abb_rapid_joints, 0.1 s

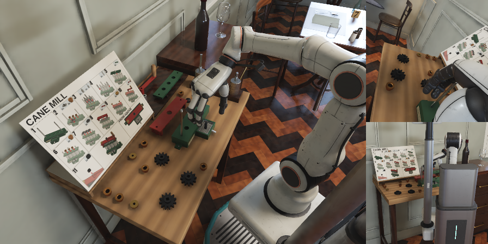R joints 10 -6 115 9 104 -136, 416 88 137, -11 11 -99, 6 99 10, 100, tips 21 3 177, 33 123 178, 9 126 178, -14 57 93, -30 56 85. Torso joints 379. Camera -29 578 792, 53 -43 -73, -63 -78 0
MoveAbsJ [10.4,-5.9,114.8,9.1,103.7,-136.0], vmax, fine, tool0;
g_MoveTo 100.1;
Set_thumb [21.1,3.3,177.3];
Set_index [33.5,123.2,178.5];
Set_middle [8.7,126.1,178.2];
Set_ring [-13.7,57.3,93.5];
Set_little [-30.4,55.7,84.7];
Set_torso [379.2];

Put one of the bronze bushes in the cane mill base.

MoveAbsJ [5.1,-9.0,114.9,10.3,102.4,-130.5], vmax, fine, tool0;
g_MoveTo 83.6;
Set_thumb [21.1,11.3,177.3];
Set_index [33.5,113.2,178.5];
Set_middle [8.7,114.1,178.1];
Set_ring [-13.8,57.5,92.9];
Set_little [-29.8,55.8,84.1];
